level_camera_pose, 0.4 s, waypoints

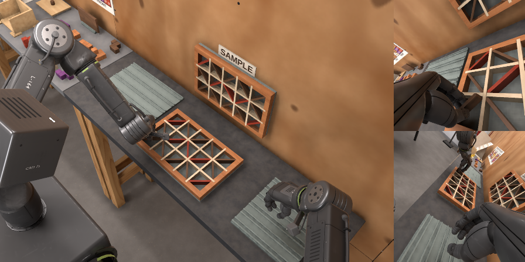R 199 865 452, 0 100 0, -57 0 82, 14, tips 13 26 104, 20 53 105, 5 53 105, -9 33 55, -17 33 50. L -141 956 756, 1 100 5, -4 5 -100, 1, tips 13 -33 104, 19 -46 105, 6 -46 105, -8 -35 47, -18 -35 43. Base. Camera 995, 0 78 63, 100 0 0
R550716363500600500443500582014t500500500i500500500m500500500r500500500l500500500 L465739439501600505496505400001t500500500i500500500m500500500r500500500l500500500 B500500500

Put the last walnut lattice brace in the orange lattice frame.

L464739439496600505503506400000t501486495i499507498m499506497
